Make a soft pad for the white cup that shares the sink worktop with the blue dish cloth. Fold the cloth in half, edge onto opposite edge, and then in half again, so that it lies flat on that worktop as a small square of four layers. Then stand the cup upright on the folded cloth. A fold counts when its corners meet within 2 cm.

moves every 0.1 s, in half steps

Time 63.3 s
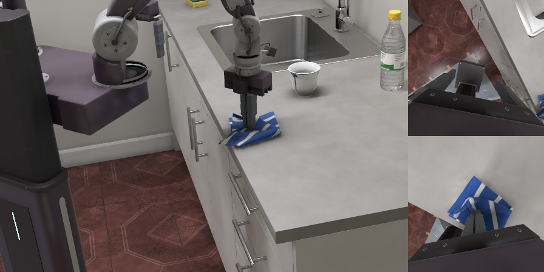C527 R510695637497600502581504442002e483570633 L441666711500600500583500444110e392561694

R497496501
R501488503500506500500
R506480506501514498500
R509470511499522497500
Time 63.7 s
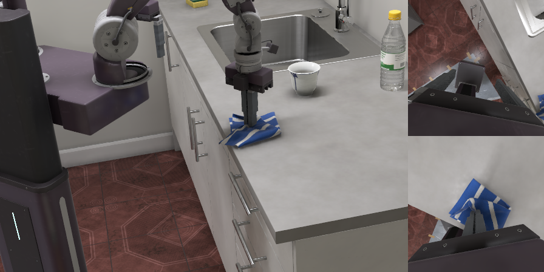C527 R511692637498600502577503437002e482568633 L441666711500600500583500444110e392561694

R511466516498528499500
R513470517498532499500
R515476518500536500500
R517482518500538500500
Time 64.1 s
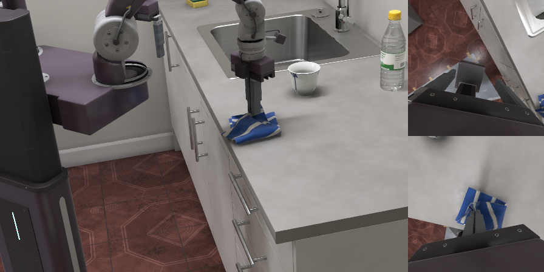C527 R514687641499600501563502422002e479566635 L440666711500600500583500444110e392561694

R519488519500538500500
R518494516499538497500
R518498514499538497500
R518502514501538498500
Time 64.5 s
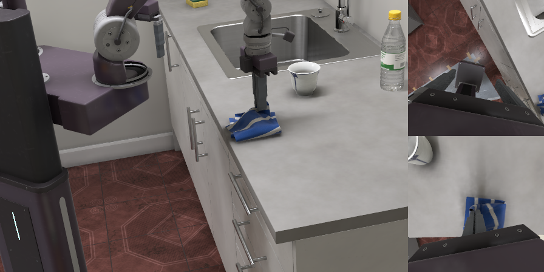C527 R519685645500600501535501406002e480567637 L441666711500600500583500444110e392561694

R518504514501538498500
R518508514499536497500
R519512513498534499500
R516514509500528500500
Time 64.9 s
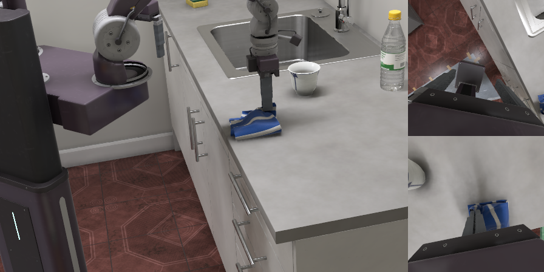C527 R523688647500600500510500401002e483570639 L441666711500600500583500444110e392561694

R512516508501520498500
R505510504501512498500
hold
hold
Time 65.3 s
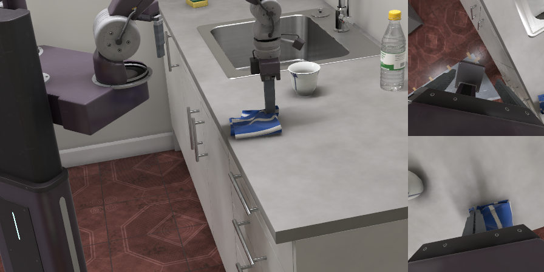C527 R525690648500600500503500400002e485572640 L441666711500600500583500444110e392561694

hold
hold
R502492501500506500500
R508486501500512500500
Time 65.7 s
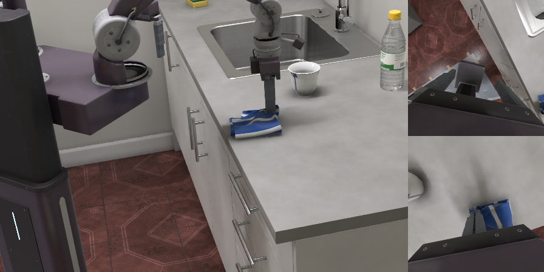C527 R525689648500600500501500400002e485572640 L441666711500600500583500444110e392561694

R515486499500518500500
R519490500500524500500
R521498501500526500500
R520506502498524499500
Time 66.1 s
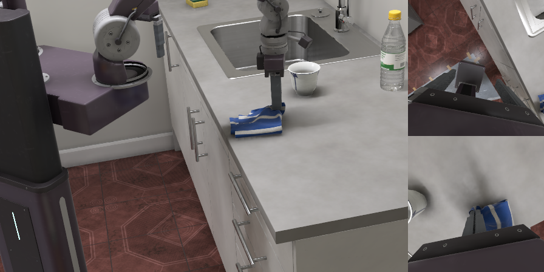C527 R530688648500600500484500401002e486573640 L441666711500600500583500444110e392561694

R514510502498518499500
R510510501501514498500
hold
hold
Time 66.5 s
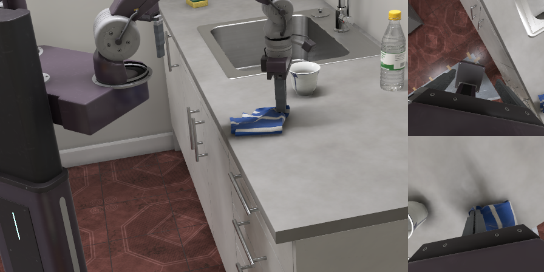C527 R532690648500600500475500403002e488576640 L441666711500600500583500444110e392561694

hold
hold
hold
R497486497500496500500
R496472492500490500500
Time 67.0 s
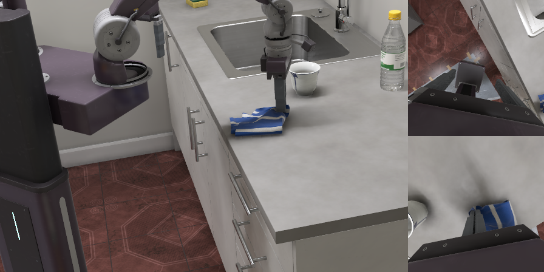C527 R532689648500600500477500403002e488575640 L441666711500600500583500444110e392561694

R495452482499482502500
R494438468499474502500
R495436452500468500500
R494444441500464500500
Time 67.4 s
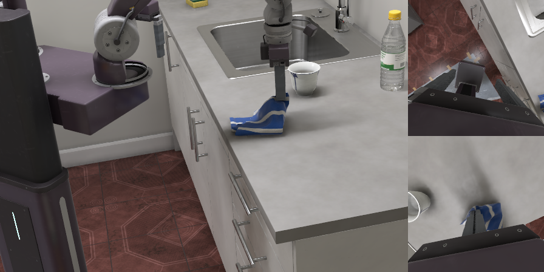C527 R531678642500600500494500400002e482569636 L441666711500600500583500444110e392561694

R494458435499462502500
R495470431499460502500
R498482430500462500500
R498488428502464501500
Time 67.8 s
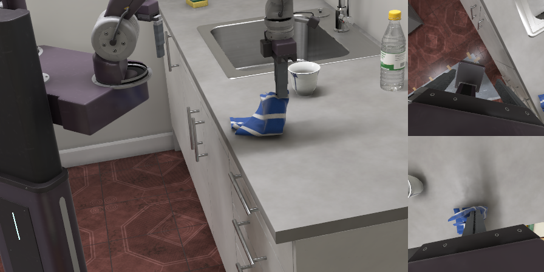C527 R531671628500600501522501402002e479566628 L441666711500600500583500444110e392561694

R501498427510468501500
R502506431518472502500
R501510446516478501500
R502508463510486501500
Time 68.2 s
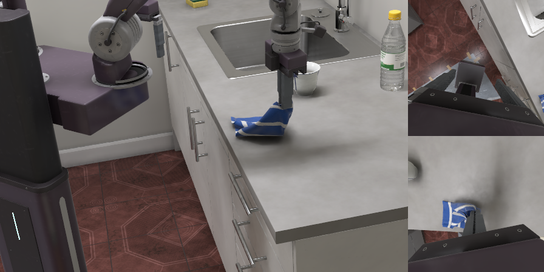C527 R532672614497599512541512410002e481569619 L441666711500600500583500444110e392561694

R499502483504494499500
hold
hold
R497498501500498500500
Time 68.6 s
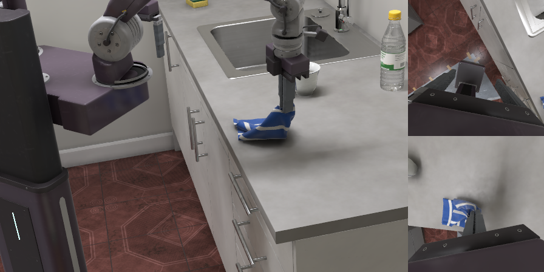C527 R532673612497599513544513411002e482570617 L440666711500600500583500444110e392561694

hold
hold
hold
hold
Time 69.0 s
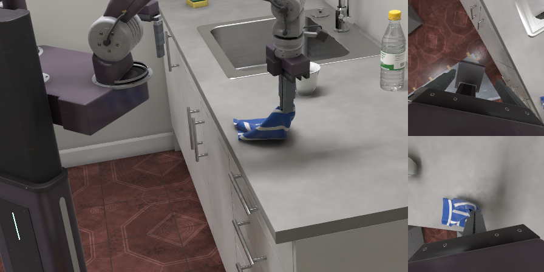C527 R532673612497599514544514411002e482570617 L441666711500600500583500444110e392561694

hold
hold
hold
hold
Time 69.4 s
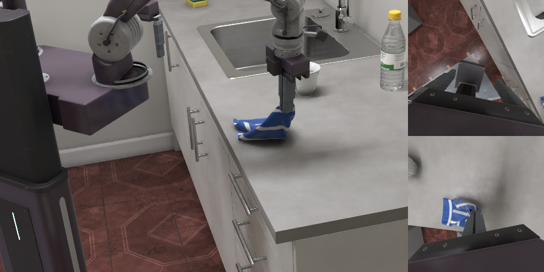C527 R532673612497599514544514411002e482570617 L441666711500600500583500444110e392561694

hold
hold
hold
hold
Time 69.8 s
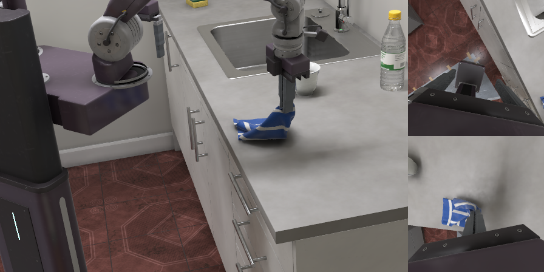C527 R532673612497599514544514411002e482570617 L441666711500600500583500444110e392561694

hold
hold
hold
R502504492
R508510484
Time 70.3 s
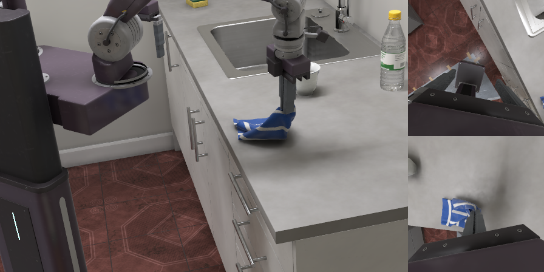C527 R532673611497599514544514411002e483570616 L440666711500600500583500444110e392561694

R516520470
R523528457
R529536451498502499500
R532540454494506498500
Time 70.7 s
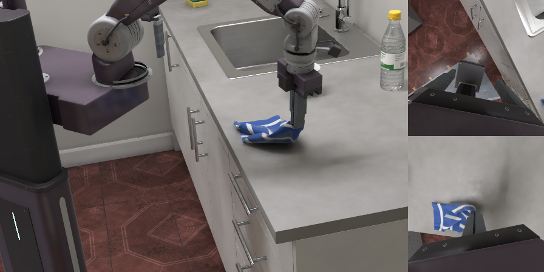C527 R538680602496599513543514411002e488578611 L441666711500600500583500444110e392561694

R533542458490508499500
R533544463488510498500
R533540471487514496500
R528534478485516495500
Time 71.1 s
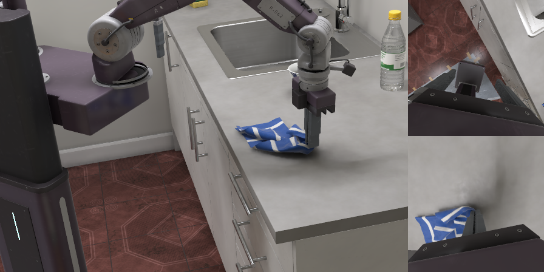C527 R545689595498600506535506407002e494587609 L441666711500600500583500444110e392561694

R522524484487516496500
R516516489490514497500
R508508494
hold
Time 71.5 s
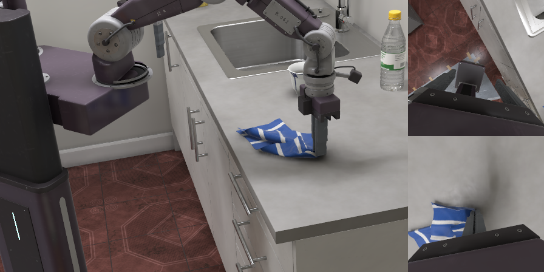C527 R548693593500600501528501404002e496591609 L441666711500600500583500444110e392561694

R498498499498500499500
hold
hold
hold
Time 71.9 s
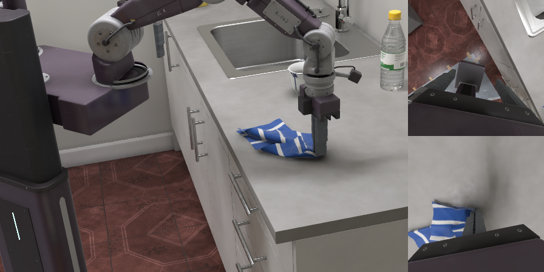C527 R548692592500600500528500404002e496591609 L441666711500600500583500444110e392561694

R498502499500494500500
R498504499500488500510
R497504497500488500506
R497502497500492500512
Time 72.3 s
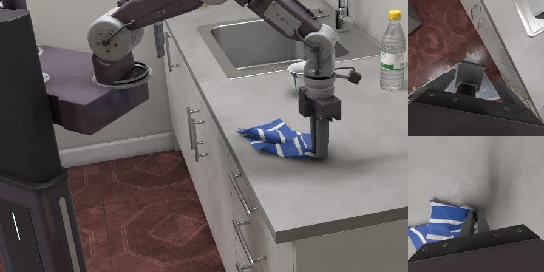C527 R548693592499600500534500406011e497591609 L441666711500600500583500444110e392561694

R497500497
R495498496
R487498494
R480498491
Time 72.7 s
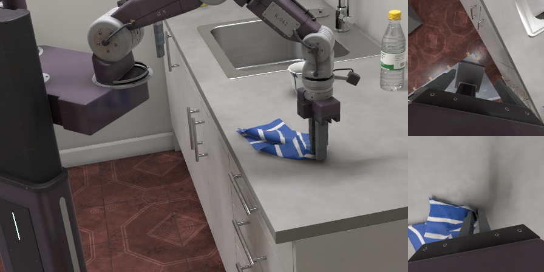C527 R547694591499600500536500407014e496591609 L441666711500600500583500444110e392561694

R472498489
R468500489
R466498489
R468498489
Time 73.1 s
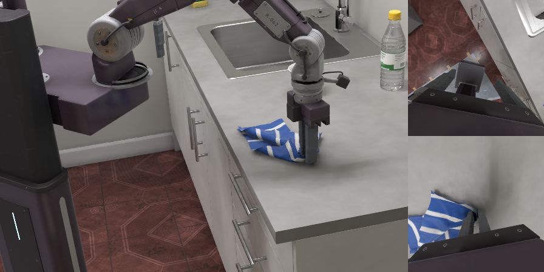C527 R541694588500600500536500407014e494587607 L441666711500600500583500444110e392561694

R472498489
R475500492
hold
R494498500
